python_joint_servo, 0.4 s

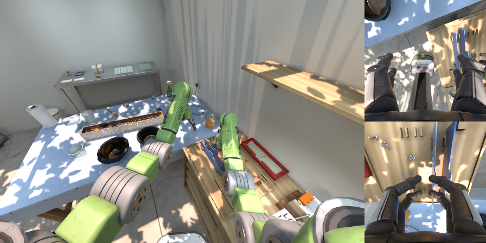R joints 9 16 37 54 127 135 9, 586 -294 141, 1 -6 -100, -35 94 -6, 14, tips 19 -14 146, 18 15 146, -18 15 146, -18 -15 147. L joints -23 67 -11 63 107 163 -140, 636 -38 293, 0 0 -100, 0 -100 0, 126, tips 18 74 147, 18 -74 147, -18 -74 147, -18 74 147. Torso joints 832. Base. Camera 118 -6 834, 73 -4 -69, -6 -100 0
right.servo_j([0.161, 0.278, 0.654, 0.947, 2.208, 2.352, 0.160])
right.gripper.move(0.014)
right.move_thumb(0.019, -0.014, 0.146)
right.move_index(0.018, 0.015, 0.146)
right.move_middle(-0.018, 0.015, 0.146)
right.move_ring(-0.018, -0.015, 0.147)
left.servo_j([-0.402, 1.162, -0.196, 1.091, 1.862, 2.842, -2.446])
left.gripper.move(0.126)
left.move_thumb(0.018, 0.074, 0.147)
left.move_index(0.018, -0.074, 0.147)
left.move_middle(-0.018, -0.074, 0.147)
left.move_ring(-0.018, 0.074, 0.147)
torso.move(0.832)
base.move(0.000, 0.000, 0.000)

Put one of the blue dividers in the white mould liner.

right.servo_j([0.138, 0.276, 0.637, 0.930, 2.284, 2.325, 0.219])
right.move_thumb(0.019, -0.015, 0.146)
right.move_index(0.018, 0.015, 0.147)
right.move_middle(-0.018, 0.014, 0.146)
right.move_ring(-0.018, -0.014, 0.146)
left.servo_j([-0.403, 1.160, -0.198, 1.091, 1.875, 2.828, -2.434])
torso.move(0.835)
